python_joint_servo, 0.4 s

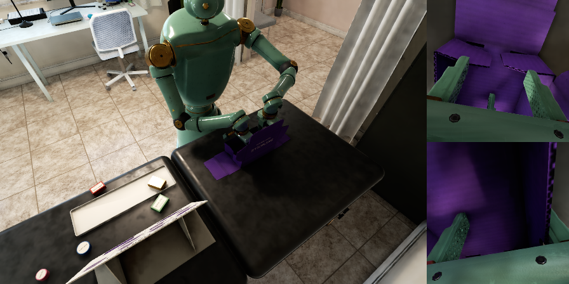R joints 43 4 -42 91 73 -121 -1, 490 2 681, 3 25 -97, -100 1 -3, 76. L joints 77 25 -76 93 102 -113 11, 525 95 739, 1 0 -100, 100 -1 1, 69. Torso joints 198. Base. Camera 1068 -556 1578, -57 35 -74, 54 84 -2
right.servo_j([0.757, 0.064, -0.734, 1.590, 1.276, -2.111, -0.016])
right.gripper.move(0.076)
left.servo_j([1.349, 0.428, -1.325, 1.624, 1.779, -1.975, 0.199])
left.gripper.move(0.069)
torso.move(0.198)
base.move(0.000, 0.000, 0.000)

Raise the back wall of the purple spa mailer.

right.servo_j([0.762, 0.057, -0.729, 1.552, 1.291, -2.105, -0.033])
right.gripper.move(0.075)
left.servo_j([1.342, 0.423, -1.333, 1.608, 1.785, -1.975, 0.193])
left.gripper.move(0.059)
torso.move(0.197)
